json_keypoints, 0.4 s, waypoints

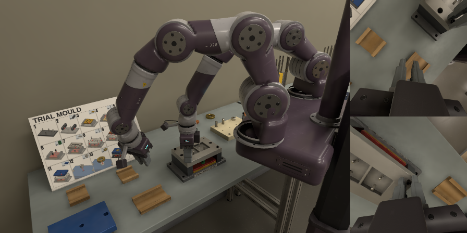R 332 172 96, 0 0 -100, -60 80 0, 15. L 393 335 148, 12 -39 -91, -96 -30 0, 14. Base. Camera -158 729 644, 63 -64 -44, -73 -68 -5
{"right": {"points": [332.7, 172.1, 216.4, 342.6, 158.2, 96.3, 322.0, 185.9, 96.4]}, "left": {"points": [378.4, 382.2, 257.8, 376.5, 330.0, 148.4, 409.3, 340.1, 148.4]}, "base": [0.0, 0.0, 0.000]}

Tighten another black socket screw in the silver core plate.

{"right": {"points": [332.1, 172.6, 216.4, 339.7, 162.2, 96.4, 324.0, 183.4, 96.5]}, "left": {"points": [378.4, 382.2, 257.8, 376.5, 329.9, 148.4, 409.2, 340.1, 148.4]}}
